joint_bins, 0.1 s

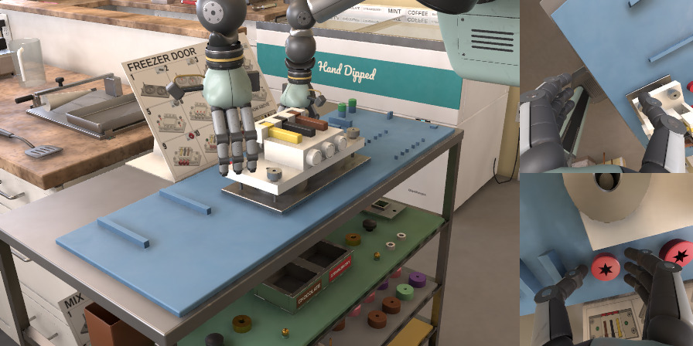R joints 84 20 -114 63 -61 7 56, 625 -169 31, 1 5 -100, 17 98 5, 54, tips 0 -37 145, 23 35 147, 0 35 147, -23 35 147. L joints 121 61 -128 130 -73 5 -60, 403 301 203, 1 0 -100, 82 -58 1, 98, tips 0 59 145, 23 -58 147, 0 -57 147, -23 -58 147. Torso joints 896. Base. Camera -231 930 566, 61 -67 -42, -75 -66 -4

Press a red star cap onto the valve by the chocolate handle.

128 128 128 128 128 128 128 76 128 131 128 128 128 128 128 128 128 128 128 128 128 128 128 128 128 128 128 200 128 128 128 128 128 128 128 128 128 128 128 128 128 128 128 128
